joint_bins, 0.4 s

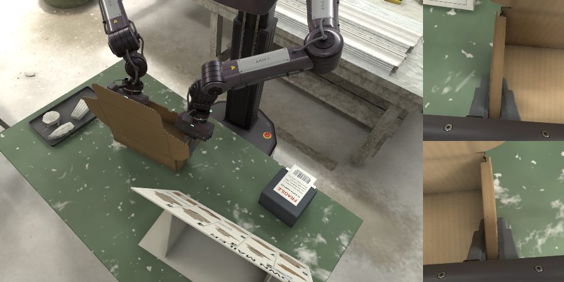R joints 71 39 -94 90 -49 -36 128, 594 -157 856, 51 0 -86, 0 -100 0, 9. L joints 73 28 -97 86 -53 -38 138, 589 84 856, 50 0 -87, 0 -100 0, 9. Torso joints 771. Base. Camera 1060 407 1690, -53 -27 -80, -48 87 3

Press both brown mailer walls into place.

128 128 128 129 128 128 128 0 128 128 128 129 128 128 128 0 128 149 49 163
